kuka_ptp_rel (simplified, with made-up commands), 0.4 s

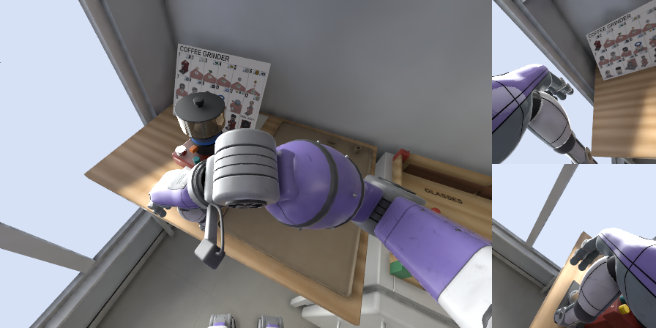R joints 54 13 -67 135 41 -89 29, 227 123 232, 3 8 -100, 34 93 8, 70, tips 15 4 124, 24 89 125, 6 90 126, -10 41 66. L joints 82 103 -49 113 93 -70 14, 352 449 429, 12 0 -99, -99 0 -12, 96, tips 15 12 123, 21 -106 124, 4 -106 125, -13 -107 122. Torso joints 541. Base. Head 1 51. Camera 77 2 580, 63 1 -78, 2 -100 0

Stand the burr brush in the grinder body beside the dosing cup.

END
